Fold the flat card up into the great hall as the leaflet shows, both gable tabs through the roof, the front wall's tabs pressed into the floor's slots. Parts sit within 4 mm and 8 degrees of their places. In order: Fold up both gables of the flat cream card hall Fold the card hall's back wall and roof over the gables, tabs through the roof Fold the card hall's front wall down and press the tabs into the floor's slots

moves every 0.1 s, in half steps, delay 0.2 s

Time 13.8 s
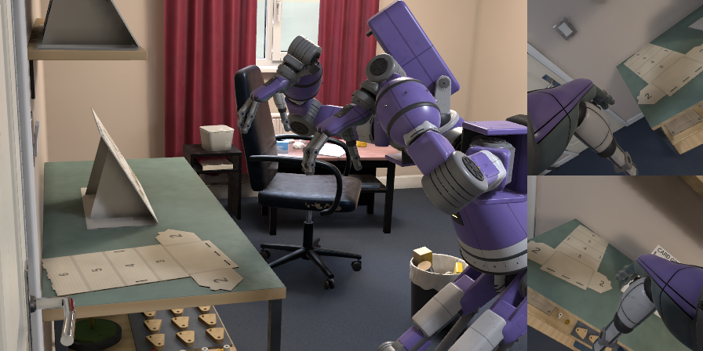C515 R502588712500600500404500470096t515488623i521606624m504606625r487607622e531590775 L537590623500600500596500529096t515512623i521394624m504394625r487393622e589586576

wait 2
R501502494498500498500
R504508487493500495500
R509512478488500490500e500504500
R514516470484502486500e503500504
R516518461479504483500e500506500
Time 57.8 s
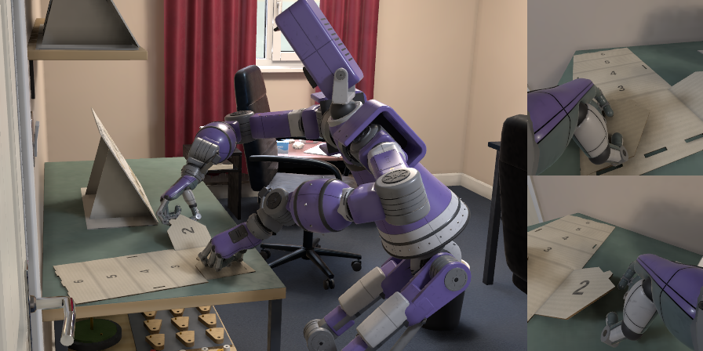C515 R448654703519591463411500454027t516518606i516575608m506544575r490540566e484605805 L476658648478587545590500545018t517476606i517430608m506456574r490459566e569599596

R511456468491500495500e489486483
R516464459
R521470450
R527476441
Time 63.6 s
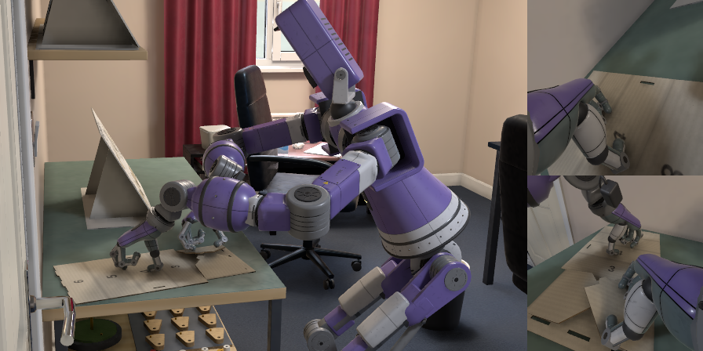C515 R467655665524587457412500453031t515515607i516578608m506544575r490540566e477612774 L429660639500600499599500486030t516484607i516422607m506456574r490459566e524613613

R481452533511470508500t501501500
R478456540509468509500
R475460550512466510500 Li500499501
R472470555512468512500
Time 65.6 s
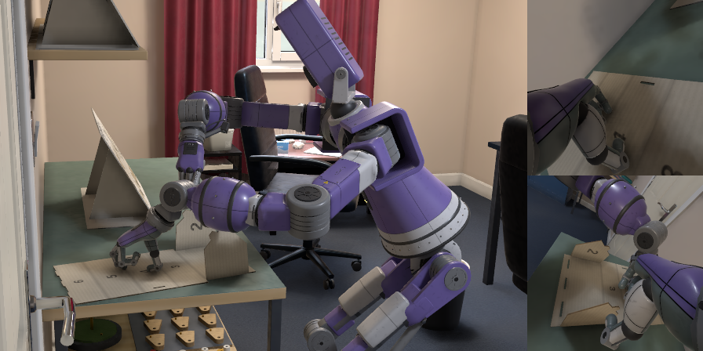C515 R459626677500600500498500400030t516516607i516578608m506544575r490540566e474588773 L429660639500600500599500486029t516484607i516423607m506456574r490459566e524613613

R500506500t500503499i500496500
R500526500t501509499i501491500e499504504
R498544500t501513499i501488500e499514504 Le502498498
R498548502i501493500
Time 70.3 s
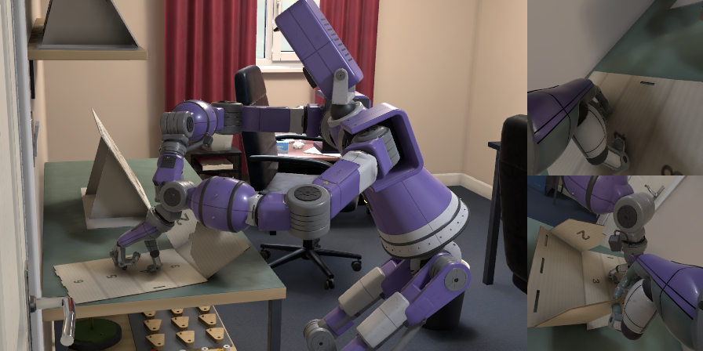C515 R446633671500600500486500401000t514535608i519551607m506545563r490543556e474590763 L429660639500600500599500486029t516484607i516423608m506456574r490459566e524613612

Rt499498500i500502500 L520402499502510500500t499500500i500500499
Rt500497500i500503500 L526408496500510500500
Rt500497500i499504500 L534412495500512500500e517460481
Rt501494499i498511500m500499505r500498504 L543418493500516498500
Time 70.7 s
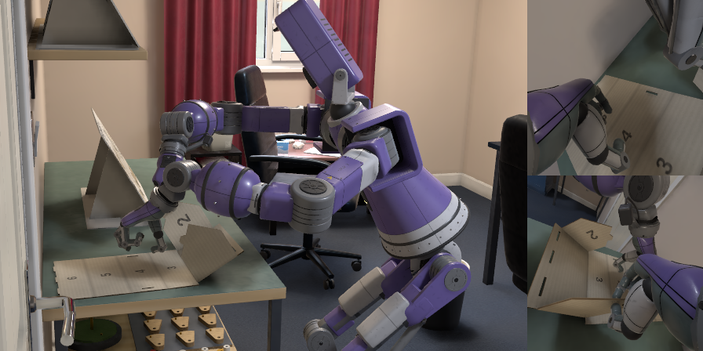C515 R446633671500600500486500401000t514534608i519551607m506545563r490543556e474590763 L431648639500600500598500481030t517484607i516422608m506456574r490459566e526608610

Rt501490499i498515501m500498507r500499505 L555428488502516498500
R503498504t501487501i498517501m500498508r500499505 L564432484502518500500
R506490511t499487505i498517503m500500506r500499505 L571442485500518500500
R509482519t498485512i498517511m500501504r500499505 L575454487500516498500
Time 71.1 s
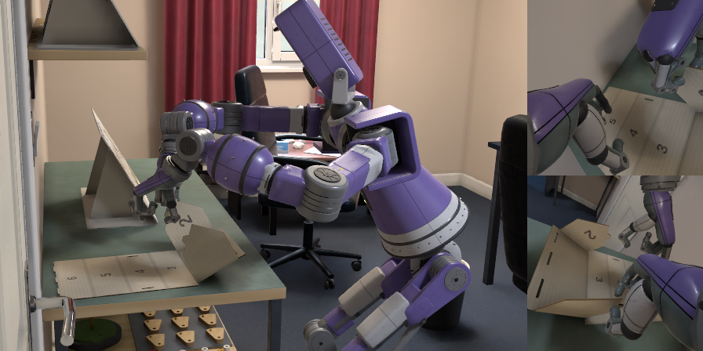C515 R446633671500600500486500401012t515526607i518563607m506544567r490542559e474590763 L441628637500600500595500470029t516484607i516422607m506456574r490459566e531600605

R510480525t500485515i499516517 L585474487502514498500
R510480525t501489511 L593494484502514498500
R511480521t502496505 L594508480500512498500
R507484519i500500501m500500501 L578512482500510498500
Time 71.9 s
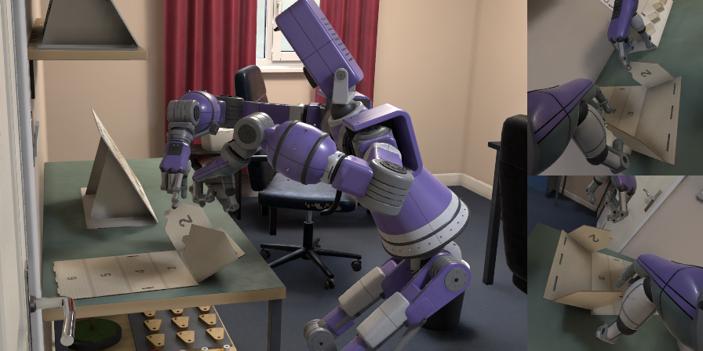C515 R449627679500600500486500401049t516503625i515591626m506544574r490541566e474588772 L474619631500600500588500452029t516484607i516422607m506456574r490459566e560594596

hold
hold
R502500500500504500500 L492520489500508500500t499504505i499495506
R504500501500506500500 L486538478500516500500t499509512i499490514
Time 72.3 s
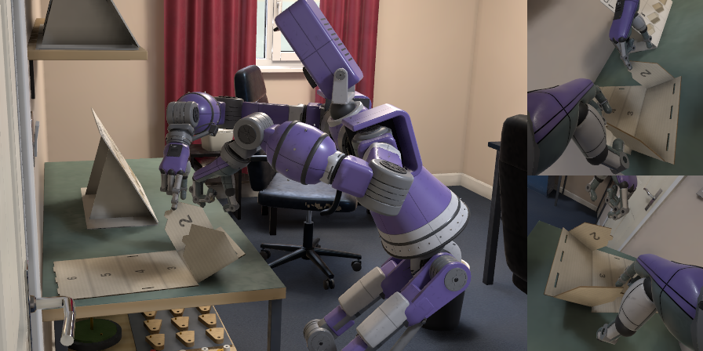C515 R449628680500600500486500401050t515502625i515591626m506544574r490541566e474588773 L474619631500600500588500452029t516484607i516422607m506456574r490459566e560594596

R504500501500508500500 L486542472500518500500t500511515i500491516
R502498502500508500500 L490536473500514500500t499507511
R502498502500506500500 L497520478500508500500t501504505i500498504
R504500501500506500500 L504504483t502500502
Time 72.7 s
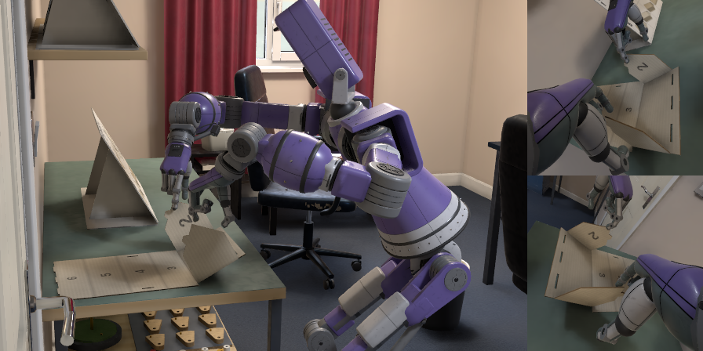C515 R450628680500600500482500402050t515502625i515591626m506544575r490541566e474588774 L471626627500600500583500444044t515493619i515412622m506456574r490459566e559596596

R504502501500506500500 L506496485t501501500
R504500501500506500500 L506496485
R504500501500508500500 L505498483t499501500
R504500501500508500500 L504500483
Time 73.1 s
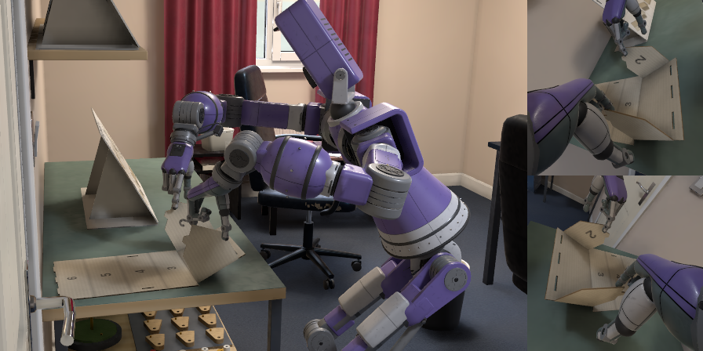C515 R450628680500600500478500403050t515502625i515591626m506544575r490541566e474587775 L471628624500600500581500441048t516496625i515410626m506456574r490459566e560596596

L502500490
hold
hold
hold
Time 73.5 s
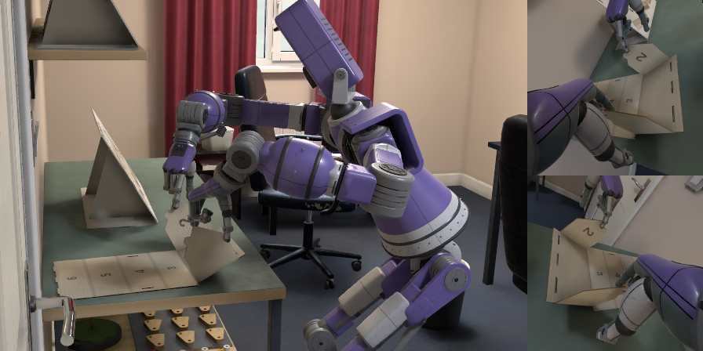C515 R451628680500600500473500404050t515502625i515591626m506544575r490541566e474586776 L472628620500600500581500441049t515497624i515410626m506456574r490459566e561596596

R501498496e499494494 L502500498
R503492491e501486494 L501500496e506496499
R503468491 Le506492499
R498450502
R491464534
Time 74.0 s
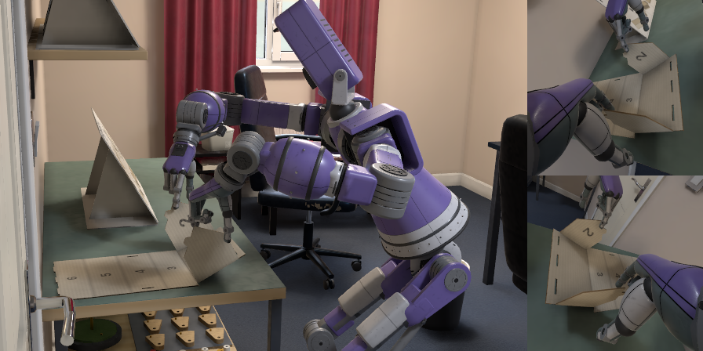C515 R451627680500600500473500404050t515502625i515591626m506544575r490541566e475585775 L473628620501600500581500442049t515497624i515410626m506456574r490459566e562596596

R482490557
R487528545
R494548515
R500540498
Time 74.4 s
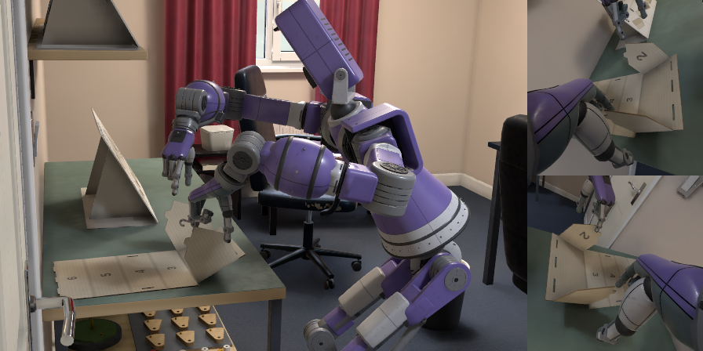C515 R449620686500600500472500404050t515502625i515591626m506544575r490541566e475583780 L473628619500600500581500442049t515497624i515410626m506456574r490459566e562595596

R503518493
R503504493
R503502495
hold
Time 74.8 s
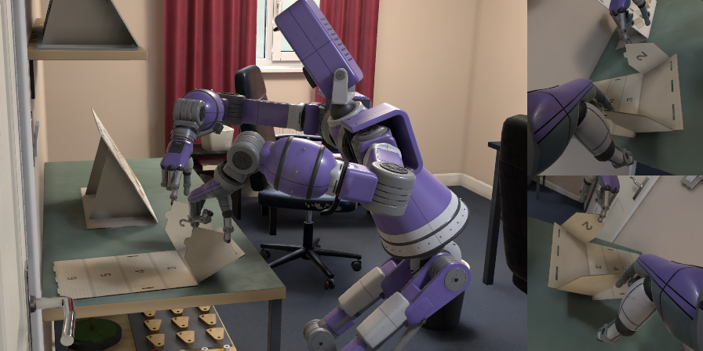C515 R449627687500600500473500404050t515502625i515591626m506544575r490541566e475587781 L473628619500600500581500442049t515497624i515410626m506456574r490459566e562595596

hold
hold
R500498498
R501498494
R501500494
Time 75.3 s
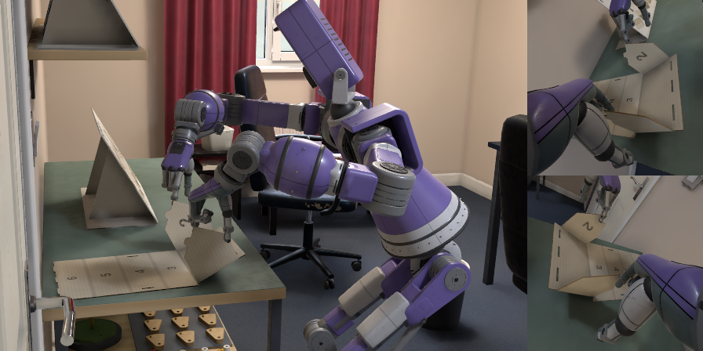C515 R449627686500600500473500404050t515502625i515591626m506544575r490541566e475587781 L473628620500600500581500442049t515497624i515410626m506456574r490459566e562595596

R499500496
R500500498
hold
hold
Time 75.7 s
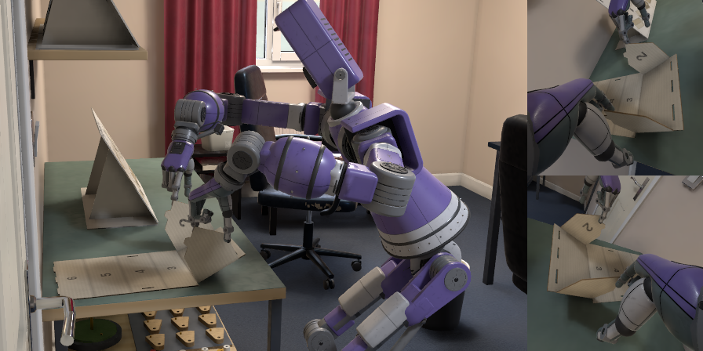C515 R449627685500600500473500404050t515502625i515591626m506544575r490541566e475587780 L473628620500600500581500442049t515497624i515410626m506456574r490459566e562595596

R502500498
R501500496
R501500494
R501502494e499494494
Re499494496
R502500500
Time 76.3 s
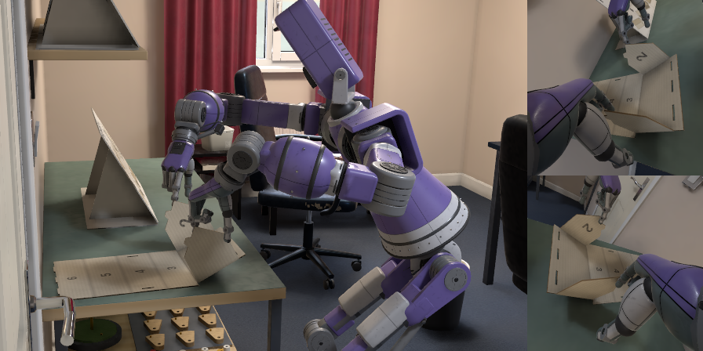C515 R450627684500600500473500404050t515502625i515591626m506544575r490541566e475587779 L473628619500600500581500442049t515497624i515410626m506456574r490459566e562595596

R502498500
hold
hold
R499498504 L499500504
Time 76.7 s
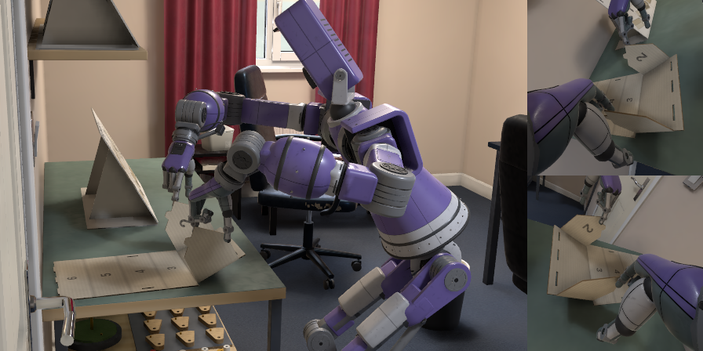C515 R450627684500600500473500404050t515502625i515591626m506544575r490541566e475586779 L473628619500600500581500442049t515497624i515410626m506456574r490459566e562595596

R497490509 L497492509
R497462509 L497464507
R499440504 L498440502
R500456502 L500454500
hold
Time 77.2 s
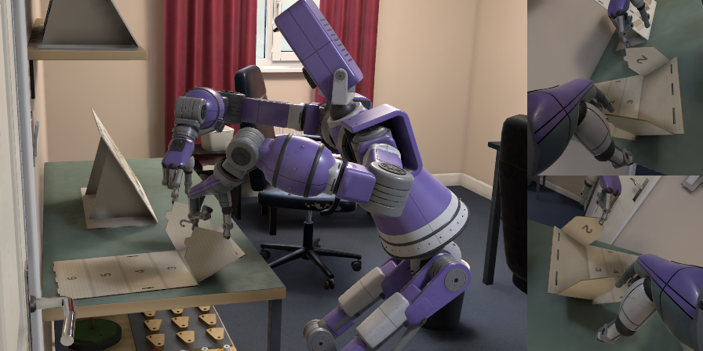C515 R450624685500600500473500404050t515502625i515591626m506544575r490541566e475585780 L472624621500600500581500441049t515497624i515410626m506456574r490459566e560595596

hold
hold
hold
R517506463492512503500t500501499i500499498 L480508463505508503500
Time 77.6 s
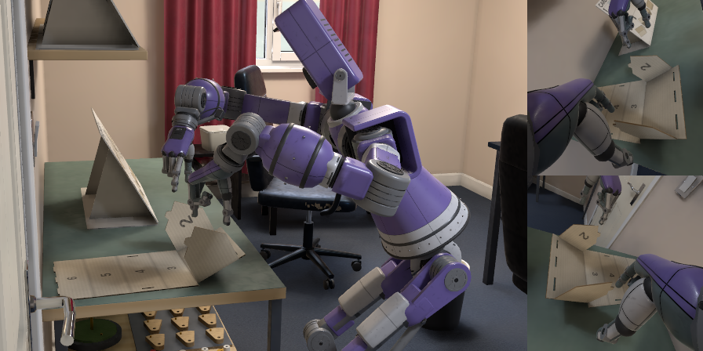C515 R450618685500600500473500404050t515502625i515591626m506544575r490541566e475582779 L472619621500600500581500442049t515497624i515410626m506456574r490459566e559595596

R535512426487524508500t500503497i500496495e501488467 L460514423507516509500
R543514409485528508500t500504494i500495492e496482450 L453520406507520509500
R543514409483530509500t500504493i500496492 L453522406508520511500
R541516413483528509500t500503494i500496492 L459536419508514511500
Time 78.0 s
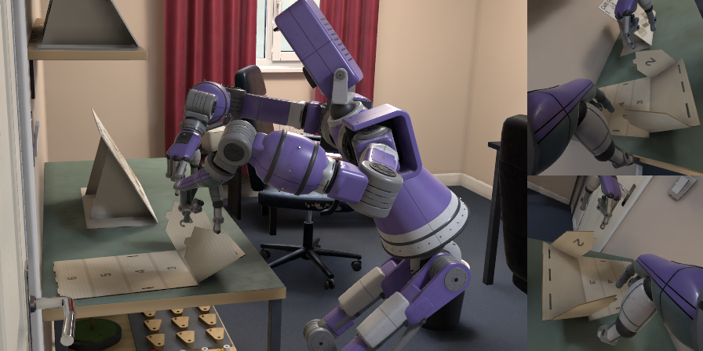C515 R453619678497600496464495407047t515504624i515588623m506544575r490541566e475581776 L468620613498600503578504437049t515497624i515410626m506456574r490459566e555596597

R542516415483528509500t500506491i500496493 L467554428508508511500
R541522423483528511500t500506491i500495492 L477578441507500509500e464518514
R533530440482526513500t501505492i501495495 L485590456507492509500
R523540466480524515500t501504496i501496498 L488594463505490509500
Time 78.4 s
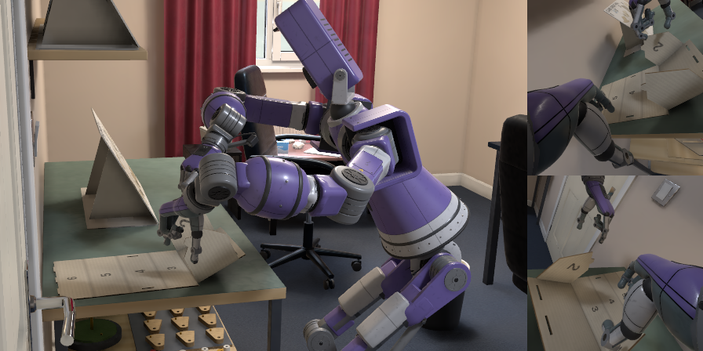C515 R463623656488598484444480420035t515512612i515580611m506544575r490541566e475581761 L458630593490599512569516429049t515497624i515410626m506456574r490459566e542600600

R514552488480522517500t501505498i501495500 L489588467505492509500
R508560497479520521500t500505499i500495500e502558484 L493554479503494506500
R508566499477516522500t500505500i500495500e504566487
R510576500477510522500i500495500e507574493 L502502500
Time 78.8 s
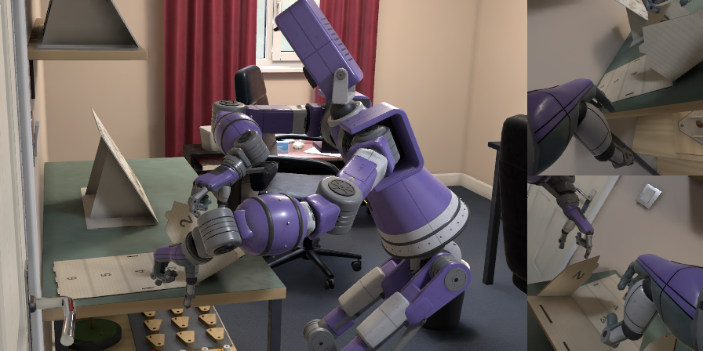C515 R467633649473593474434462435026t516518607i517574608m506544575r490541566e476589751 L455649586483597517572524435049t515497624i515410626m506456574r490459566e537606603

R509584503479504523500t501502500i501495500e510580498 L500500500
R505576503487502518500t501502500i501495500e512568498
R503562504492500511500t501503500i501495500e510552500
R500544500495500507500t500504500i500495500e508534501
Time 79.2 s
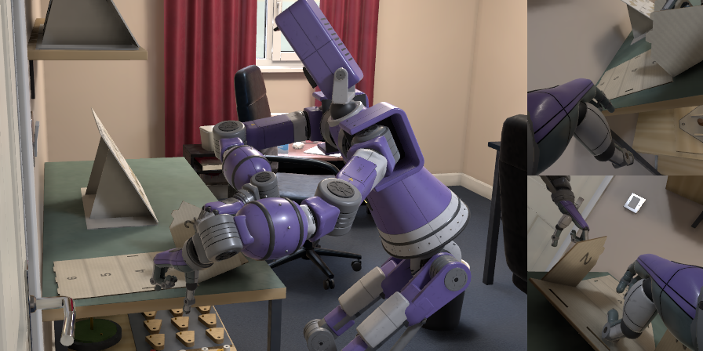C515 R468649649457582462438443446018t517523607i517568608m506544575r490541566e477604750 L455650585482597516572524435049t515497624i515410626m506456574r490459566e537607604

R498528500t500504500i500495500e506520499
R496526499t501502500i501495500
R493524497500500500500t501502501i501495500 L498504498
Rt501502501i500495500
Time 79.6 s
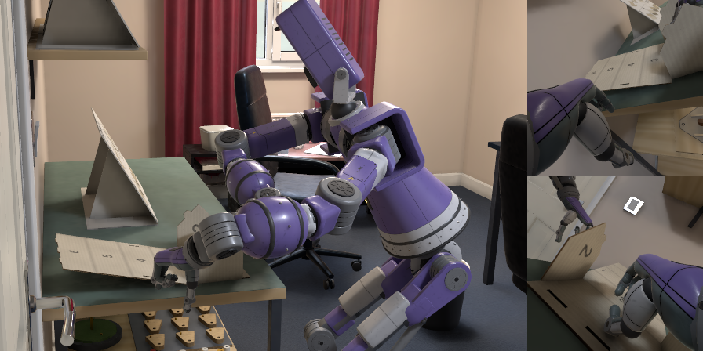C515 R469654649454579460440439448008t516530605i518561608m507544575r490541566e479611749 L456650586482597516572524435049t515497624i515410626m506456574r490459566e536607604

Rt501501502i500495500
Rt501501502i501495500
Rt501501502i501495500
Rt500501502 L498500498
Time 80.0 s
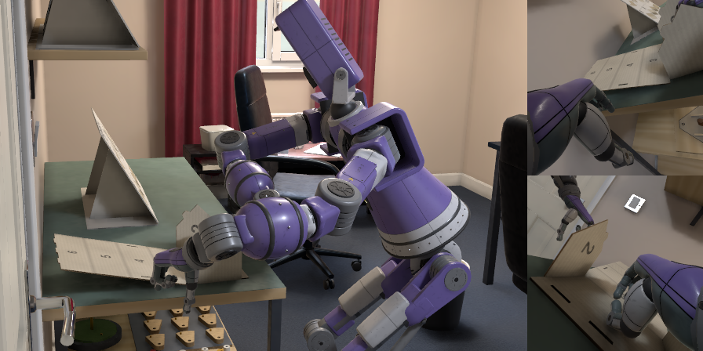C515 R469656649455580460440439448000t517537605i519556608m507544575r490541566e479612749 L456650586482597516572524435049t515497624i515410626m506456574r490459566e537607604

Rt500502501
Rt500503501
Rt501500500i500497498
Rt501503498i501494496m500500498r500500499
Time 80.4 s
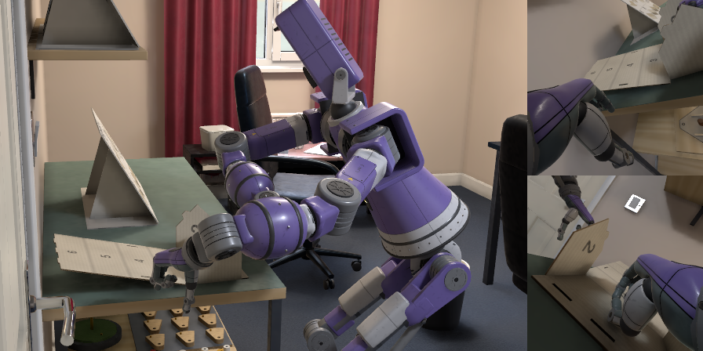C515 R469656649454579460440439448000t517541606i519552609m507544575r490541566e479612749 L455650585482597516572524435049t515497624i515410626m506456574r490459566e536607604

Rt501506496i501491494m500500497r500500497
Rt501508496i502490494m500500497 Lt504498501i500496499m500500501
Rm500500497r500500497 Lt531480499i502483496m500501515r500501507
Rm500500497r500500497 Lt552455487i506469489m498472545r498492534
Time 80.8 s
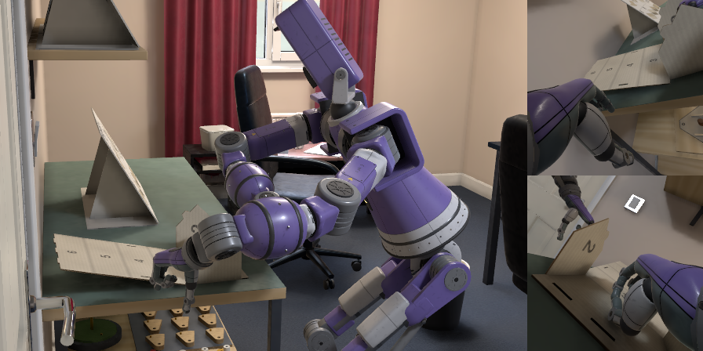C515 R469656649454579460440439448000t517542605i523550607m507544572r490541564e479613749 L455650585482597516572524435049t515497625i515410626m506456574r490459566e536607604

Rm500500497r500500497 Lt549433468i508463482m497419543r495451553
Rm500500497r500500497 Lt516426455i509469479m499399511r492407529
Rm500500497r500501497 Lt487443462i506481485m501427484r495408493
Rm500500497r500501497 Lt480469479i503489490
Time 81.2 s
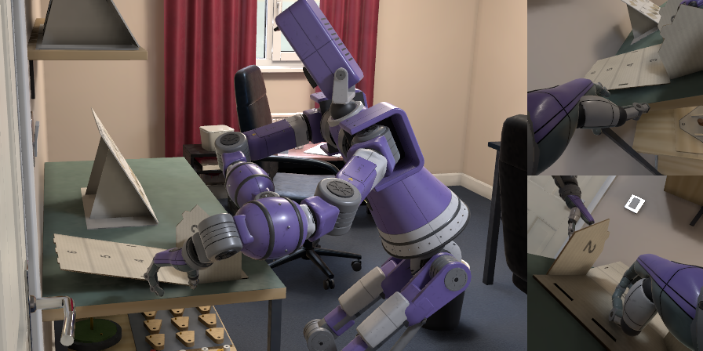C515 R469657649454579459440439448000t516542606i519551608m507544568r490541560e479613749 L455650585482597516572524435039t575441603i522372611m503401627r486431617e536607604

Rm500500497 L498500498t488489494i501495495m500490491
Rm500500497r500501498 Lt495497500m500494494r500496495
R494506501m500501498 L498518502500498500500t497499501
R494510501r500501499 L497550509500494500500t498499500
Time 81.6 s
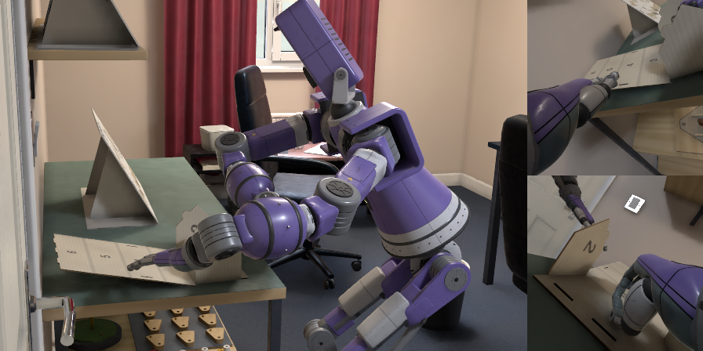C515 R469657649454579459440439448000t516542606i519551608m507544565r490542557e479613749 L455650585482597516572524435029t558398574i526357598m504351606r483357599e536607604

R494512501 L496570511502492500500t499499499
L494576513502492500500
Rt503508495 L493560509500494500500t501500500
L497530505
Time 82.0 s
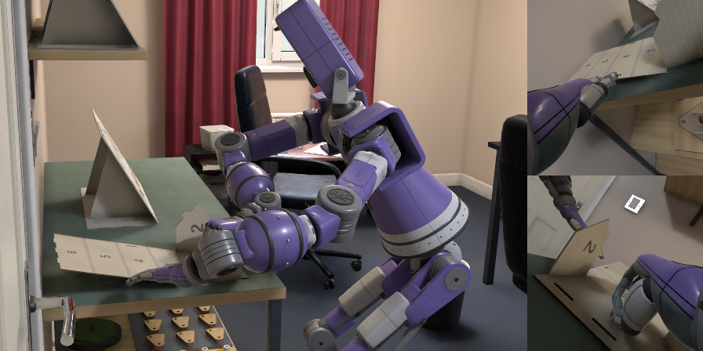C515 R469657649454579459440439448000t516542606i519551608m507545563r490543555e480613749 L455661587482597516575524438029t556396575i526357597m504347602r483355597e537611604

hold
Lt499500500
Lt498499500
hold
Lt500499500
